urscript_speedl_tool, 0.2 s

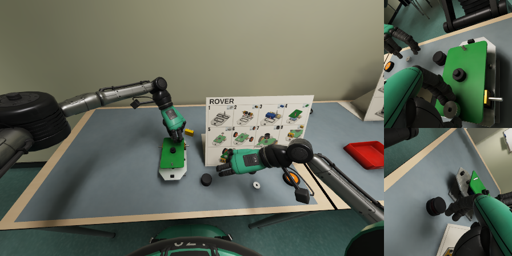R 154 459 206, -7 96 27, -99 -5 -9, 80, tips 15 -1 124, 24 94 125, 6 94 126, -10 40 66, -21 39 60. L -80 444 356, 0 100 1, -61 -1 79, 26, tips 17 -26 123, 23 -67 125, 6 -68 126, -10 -43 56, -22 -42 51. Base. Head -2 42. Camera 1341, 0 73 68, 100 0 0

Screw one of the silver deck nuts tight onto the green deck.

speedl(in_tool([0.000, 0.000, 0.000, 0.00, 0.00, 0.00]), a=5) # right
rq_move(43) # right
set_thumb([0.000, 0.000, 0.000]) # right
set_index([0.000, 0.000, 0.000]) # right
set_middle([0.000, 0.000, 0.000]) # right
set_ring([0.000, 0.000, 0.000]) # right
set_little([0.000, 0.000, 0.000]) # right
speedl(in_tool([0.000, -0.002, -0.005, 0.00, 0.02, -2.02]), a=5) # left
rq_move(186) # left
set_thumb([0.000, 0.000, 0.000]) # left
set_index([0.000, 0.000, 0.000]) # left
set_middle([0.000, 0.000, 0.000]) # left
set_ring([0.000, 0.000, 0.000]) # left
set_little([0.000, 0.000, 0.000]) # left
set_base([0.000, 0.000, 0.00])
set_head([0.00, 0.00])
